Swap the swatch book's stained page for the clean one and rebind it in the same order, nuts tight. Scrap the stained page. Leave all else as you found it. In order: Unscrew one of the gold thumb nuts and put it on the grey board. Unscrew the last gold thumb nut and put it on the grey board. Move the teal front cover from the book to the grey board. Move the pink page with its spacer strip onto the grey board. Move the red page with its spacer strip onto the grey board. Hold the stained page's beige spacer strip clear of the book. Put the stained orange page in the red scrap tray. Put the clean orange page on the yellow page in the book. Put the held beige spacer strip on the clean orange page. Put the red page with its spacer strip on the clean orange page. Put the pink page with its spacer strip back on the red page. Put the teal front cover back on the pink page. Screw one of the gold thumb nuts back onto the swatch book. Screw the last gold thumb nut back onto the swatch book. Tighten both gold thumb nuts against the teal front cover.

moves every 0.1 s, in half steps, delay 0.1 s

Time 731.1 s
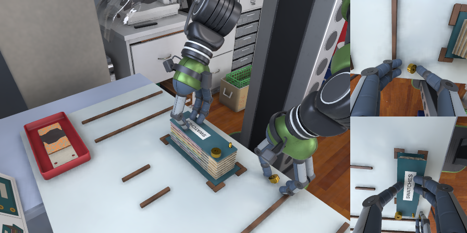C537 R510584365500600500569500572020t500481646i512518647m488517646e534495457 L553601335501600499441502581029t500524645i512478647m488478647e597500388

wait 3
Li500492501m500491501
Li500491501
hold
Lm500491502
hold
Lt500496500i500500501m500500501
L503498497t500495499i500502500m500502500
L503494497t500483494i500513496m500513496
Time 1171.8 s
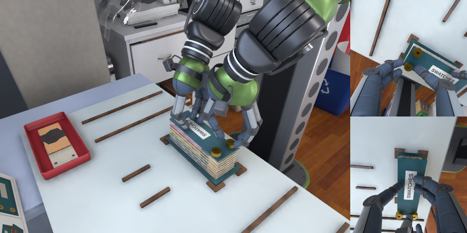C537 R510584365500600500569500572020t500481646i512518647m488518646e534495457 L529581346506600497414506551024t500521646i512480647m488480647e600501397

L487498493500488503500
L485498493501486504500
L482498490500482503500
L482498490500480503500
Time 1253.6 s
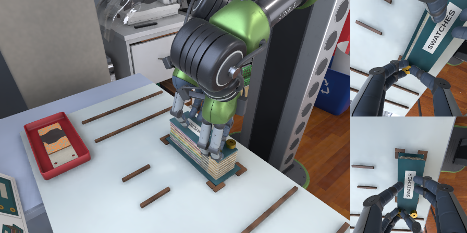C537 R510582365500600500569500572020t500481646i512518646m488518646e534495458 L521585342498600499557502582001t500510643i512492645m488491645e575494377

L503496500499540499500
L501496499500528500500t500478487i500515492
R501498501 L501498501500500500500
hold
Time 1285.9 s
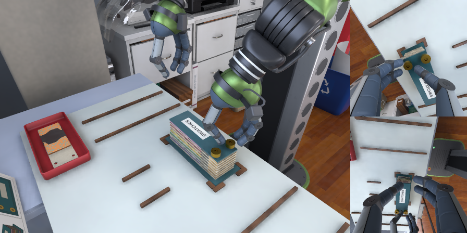C537 R499562388500600500569500572020t500481646i512518646m488518646e537501484 L529583347502600501401502489022t500520645i512481647m488481646e607501404

L501510501
L501510501
L500508503
hold
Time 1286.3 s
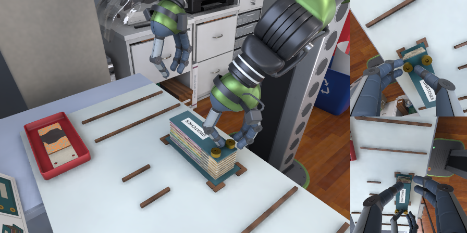C537 R499562388500600500569500572020t500481646i512518646m488518646e537501484 L529585347502600501401502489022t500520645i512481647m488481646e607501403

hold
hold
L501500501
L501500499
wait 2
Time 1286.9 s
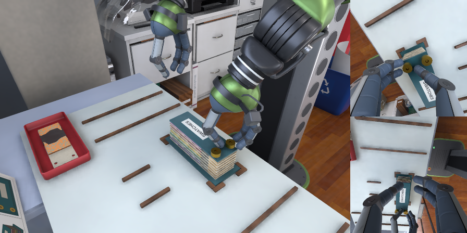C537 R499562388500600500569500572020t500481646i512518646m488518646e537501484 L529585347502600501401502489022t500520645i512481647m488481646e607501403

hold
Lt500496500i500505500m500503500
Lt500495500m500504500
Lt500495500i500505500m500504500
Lt500496500i500504500m500504500
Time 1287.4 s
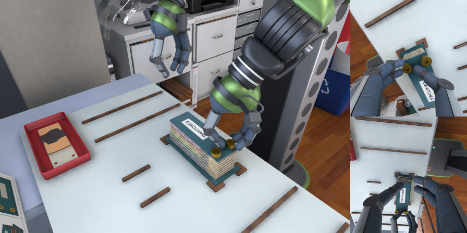C537 R499562388500600500569500572020t500481646i512518646m488518646e537501484 L529585347502600501401502489017t500517645i512484647m488483646e606501403

Lt500499500i500501500m500500501
Lt500496499i500503499m500503499
Lt500499500i500502500m500503500
Lt500497499i500503499m500503499
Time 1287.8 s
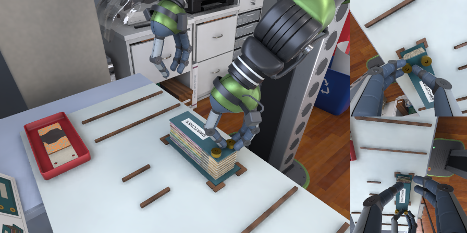C537 R499562388500600500569500572020t500481646i512518646m488518646e537501484 L529585347502600501401502489012t500514645i512486647m488484647e606501403

hold
Lt500497499i500503499m500502499
hold
hold
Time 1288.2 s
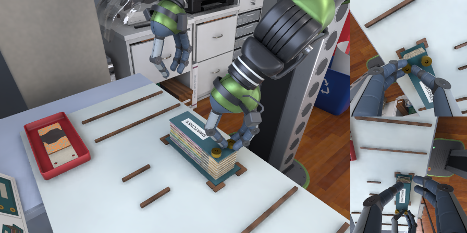C537 R499562388500600500569500572020t500481646i512518646m488518646e537501484 L529585347502600501401502489006t500512645i512490646m488487646e606501403

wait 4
Lt500496498i500503499m500503499
L500498503t500492497i500506498m500506498
Lt500492497i500507498m500507498
hold
Lt500493497i500507497
Lt500492497
Lm500506498
hold
hold
Lt500488495i500510496m500510496
Lt500487493i500511495m500511495
Li500512495
Lt500487494i500511495
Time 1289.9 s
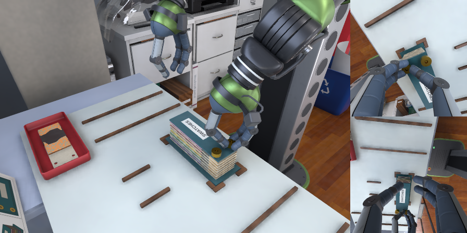C537 R499562388500600500569500572020t500481646i512518646m488518646e537501484 L529585347502600501401502489001t500509644i512492645m488489646e606501403

Lm500512495
Lt500486494m500513495
hold
Lt500487494
Li500509496m500512495
Lt500489495i500508497m500511496
Lt500490495i500507497
hold
Lt500491496m500510496
Li500506497
hold
Li500506498
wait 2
L501498504500514500500t500492497i500505498
L501498504500528500500m500509496
L501498504500538500500
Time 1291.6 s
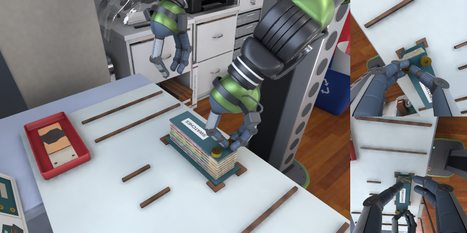C537 R499562388500600500569500572020t500481646i512518646m488518646e537501484 L529585347502600501400502491001t500509644i512493646m488489646e606501403

L501498504500540500500t500493497i500504498m500507497
L501498504500540500500
L501498504500538500500t500494497i500503498m500506498
L500498503500528500500i500504498m500505498
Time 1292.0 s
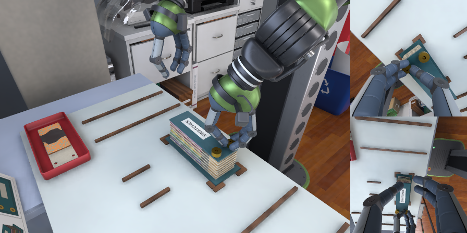C537 R499562388500600500569500572020t500481646i512518646m488518646e537501484 L529585347502600500401502515001t500509644i512492646m488490645e604501401

L501498501t500493497i500505498
Lt500491496i500508497m500506498
Lt500489495i500509496m500507497
hold
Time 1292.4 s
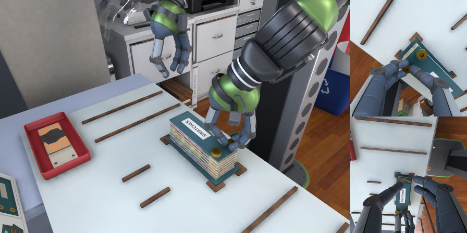C537 R499562388500600500569500572020t500481646i512518646m488518646e537501484 L529585348502600500404502527001t500509644i512492646m488491645e603501400

Lt500487494i500510496m500509496
Lt500480489i500516493m500515493
Lt500479488i500516492
Li500517492m500516492
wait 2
L501496501500516500500
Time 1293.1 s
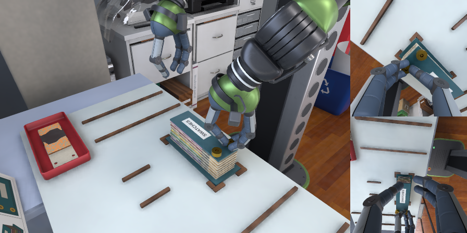C537 R499562388500600500569500572020t500481646i512518646m488518646e537501484 L529585348502600500404502527000t500508643i512493646m488491645e603501400

L503496503500530500500
L503498503500540500500
L503498503500542500500
L503496503500542500500
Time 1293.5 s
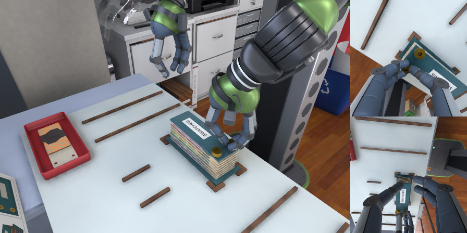C537 R499562388500600500569500572020t500481646i512518646m488518646e537501484 L529585348502600500408502540000t500508643i512493646m488491645e602501399

L503496503500540500500
L503496503500528500500
hold
hold
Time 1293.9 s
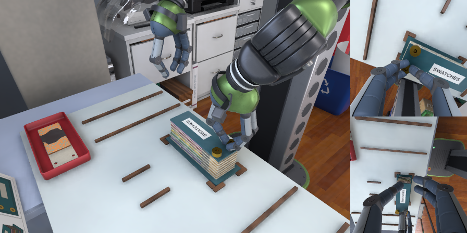C537 R499562388500600500569500572020t500481646i512518646m488518646e537501484 L529585348502600499420502560000t500508643i512493646m488491645e600501396

hold
L501496501500514500500
L501496501500526500500
L503496503500536500500
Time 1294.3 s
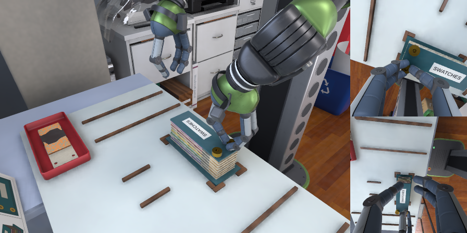C537 R499562388500600500569500572020t500481646i512518646m488518646e537501484 L529585348502600499422502562000t500508643i512493646m488491645e599501396

L503496503500538500500
L504496501500538500500
L504496501500536500500
L503496500500526500500
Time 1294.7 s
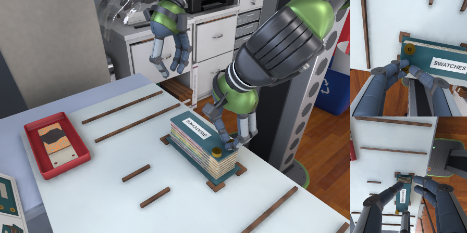C537 R499562388500600500569500572020t500481646i512518646m488518646e537501484 L529585348502600499437502578000t500508643i512493646m488492645e597501394

hold
hold
hold
L503498500500500500500
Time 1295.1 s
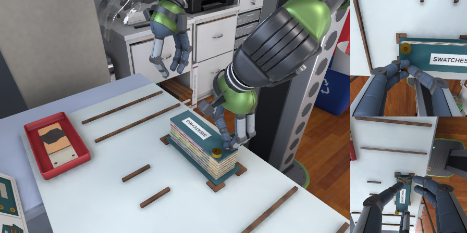C537 R499562388500600500569500572020t500481646i512518646m488518646e537501484 L529585348501600498447502585000t500504641i512496645m488497643e596500392

Lt500492496i500505498m500504499
Lt500493497
hold
Lt500493497m500502500
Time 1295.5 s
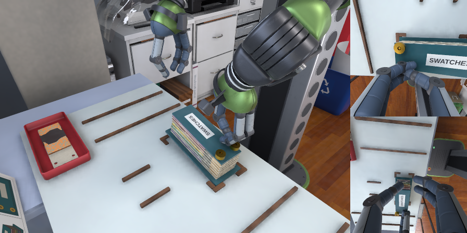C537 R499562389500600500569500572020t500481646i512518646m488518646e537501484 L529585349501600499447502585000t500495637i512506640m488505639e595500392

Lt500496499i500501500m500500501
L501500501500500500500t500497500i500500501
Lt500496499
L503500500t500499500i500499501m500498501
Lt500502502i500497502m500496503
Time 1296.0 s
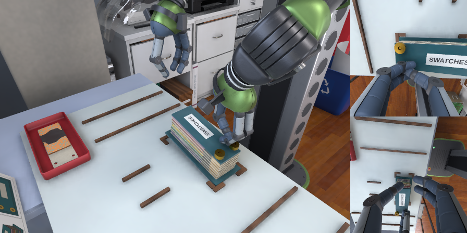C537 R499562389500600500569500572020t500481646i512518646m488518646e537501484 L529585349501600499447502585000t500496639i512505641m488504641e595500392

Lt500505503i500494503m500493504
Lt500505503i500494503m500493504
Li500494503
hold
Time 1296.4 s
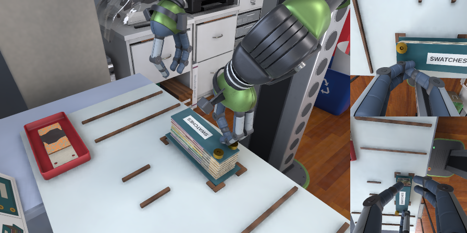C537 R499562389500600500569500572020t500481646i512518646m488518646e537501484 L529584349501600499447502585000t500500642i512504642m488502642e596500393

hold
hold
L501502499
L500502500
L500502503
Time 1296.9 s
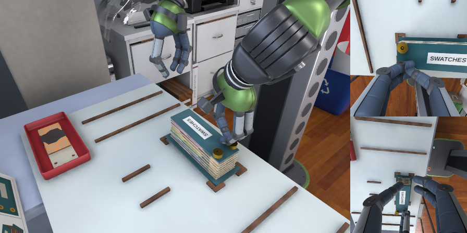C537 R499562389500600500569500572020t500481646i512518646m488518646e537501484 L529584349501600499447502585000t500501642i512503643m488502643e595500393

L499500504
L499500504t500500501i500496502
L497500506m500496502
L497500506
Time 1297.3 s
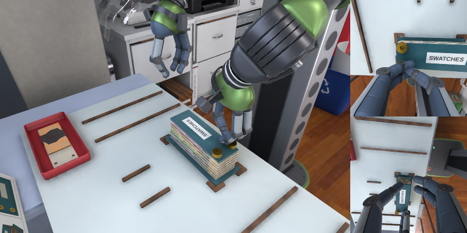C537 R499562388500600500569500572020t500481646i512518646m488518646e537501484 L528584350502600499447502585000t500500642i512503643m488500643e596500393

L497498506i500497502
hold
Lt500501501m500499501
L501500504
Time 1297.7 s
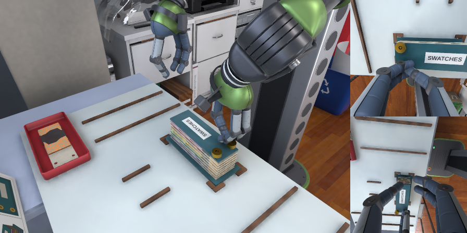C537 R499562388500600500569500572020t500481646i512518646m488518646e537501484 L528584350502600499447502585000t500499642i512502644m488498644e596500393

Lt500503502i500496502m500498502
Lt500504502i500495502
Lt500505502
Li500495502m500498501
hold
L501494501
L501488501
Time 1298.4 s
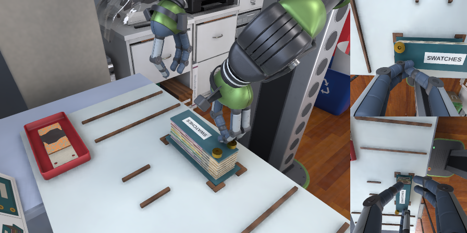C537 R499562388500600500569500572020t500481646i512518646m488518646e537501484 L528584351501600499447502585000t500500643i512502644m488498646e596501393

L501478501
L501474501t500503501m500499500
L501470501i500496502
L501472501t500502501m500501500
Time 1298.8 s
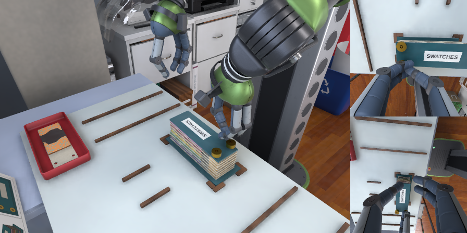C537 R499562388500600500569500572020t500481646i512518646m488518646e537501484 L528581351501600499447502585000t500500643i512502644m488497646e597501394

L500474500t500501501i500497501m500501500
L500480500
Lt500502501
Lt500503501i500496502m500499500
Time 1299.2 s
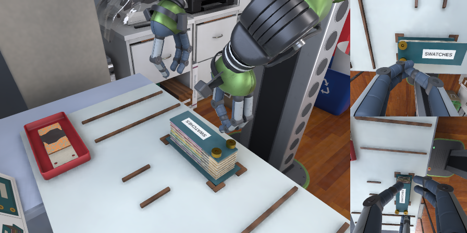C537 R499562388500600500569500572020t500481646i512518646m488518646e537501484 L528577350501600499447502585000t500499643i512502644m488498646e597501395

hold
hold
Lt500501501i500498501m500501500
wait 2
Lt500504502i500495502m500499501
Lt500505502m500498501
Lt500505502i500494502
Li500495502
Lt500504501m500499500
Lt500503501i500496502m500500499
Lt500502501i500497502
Lt500500501i500498501m500502499
Lt500499500i500499501
Lt500502501i500497501m500501500
Lt500505502i500495502m500499501
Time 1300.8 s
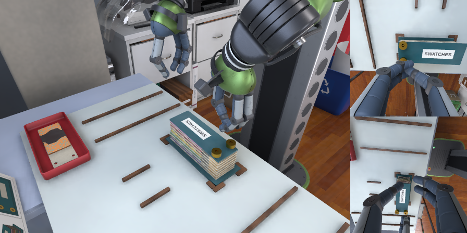C537 R499562388500600500569500572020t500481646i512518646m488518646e537501484 L528576350501600499447502585000t500500643i512502644m488497646e597501395

Lm500498501
Lm500499501
Lt500503501i500496502
hold
Lt500504502
Lt500504502
hold
Lt500504502i500495502m500499500
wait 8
Lt500504501
hold
Lt500503501
Lt500501500i500497501m500501499
hold
Lt500501500i500498501m500502499
Lt500499500i500499501m500503499
hold
Li500498501m500502500
Lt500503501i500496501m500499500
Lt500504502i500495502m500498501
Lm500499500
Lt500501500i500498501m500501499
Lt500501501i500497502m500501500
Lt500501500i500497501
Li500497501m500501500
Lt500503502i500496502m500499500
Lt500502501i500497501m500501499
Rt500496499i500504500m500504500 L501496501
R501498504t500487499i500513500m500513500 L503488503500496500500t500515504i500484505m500488503
R503496509t500480500i500520500m500520500 L506478500500490500500t500539506i500462506m500470505
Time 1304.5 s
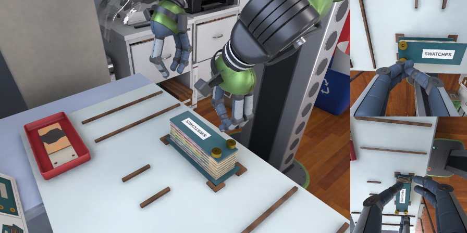C537 R499562388500600500569500572021t500480646i512519646m488519646e537501484 L528576350501600499447502585000t500500643i512502644m488498646e597501395

R505494514t500475500i500525500m500525500 L509466497500484500500t500552503i500448504m500448501
R508492517t500473500i500527500m500527500 L514458495500478500500t500544499
R508490520t500479500i500522500m500522500 L526456489500472503500t500527496i500471496m500471496
R511490523 L539458482500468503500
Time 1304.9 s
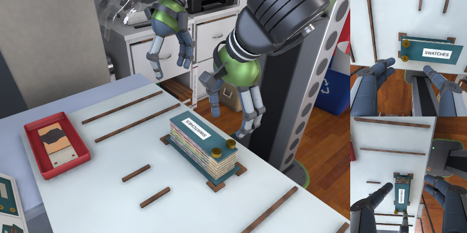C537 R500562390500600500569500572074t500454646i512545647m488545647e537501486 L529571350502600499440502580074t500547648i512457650m488455649e599501396

R511490526 L551468473500466500500
R512488524 L557474467500464500500
R511490526 L561480466500464500500
R509490524 L561480466500464500500i500499500
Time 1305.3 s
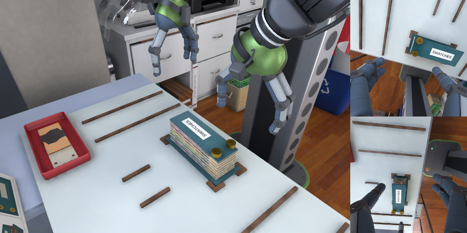C537 R501560394500600500569501572099t500441646i512558647m488558647e538501490 L537565345501600500425501566100t500559645i512443646m488442646e604501401

R509490524 L561480466500464500500
R511490526 L560482467500464500500
R509490524 L556484471500468500500
R507492521 L549486475500472500500
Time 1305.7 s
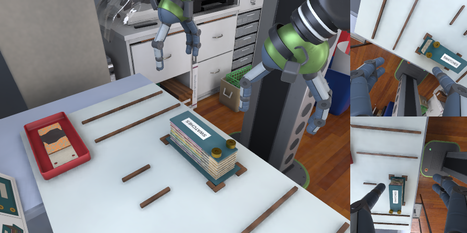C537 R503558398500600500569500572100t500441646i512558647m488558647e540501494 L548562339500600500412500547100t500559645i512442646m488442646e606501406

R505492517 L537488481500478500500
R505494511 L529492486499484499500
R504496507 L517494492
hold
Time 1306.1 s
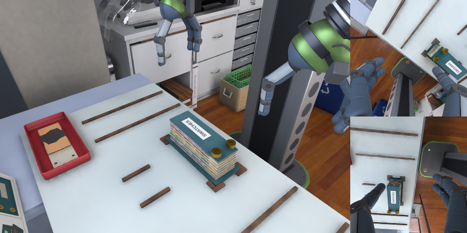C537 R504557401500600500569500572100t500441646i512558647m488558647e541501497 L555560335500600501406499534100t500559645i512442646m488442646e606501408

R501498504
hold
hold
hold
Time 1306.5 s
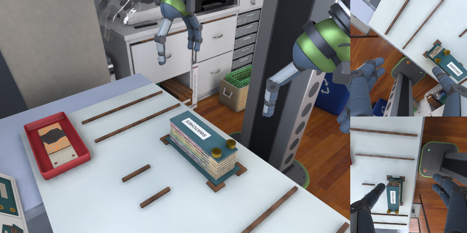C537 R504557402500600500569500572100t500441646i512558647m488558647e541501497 L556559334500600500405500532100t500559645i512442646m488442646e606501408

hold
hold
hold
hold
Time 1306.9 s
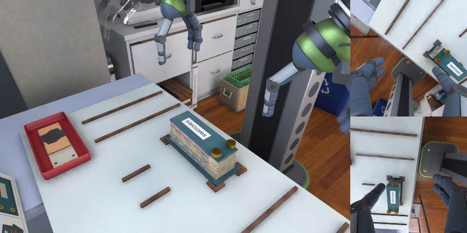C537 R504557402500600500569500572100t500441646i512558647m488558647e541501497 L556559334500600500405500533100t500559645i512442646m488442646e606501408

hold
hold
hold
hold
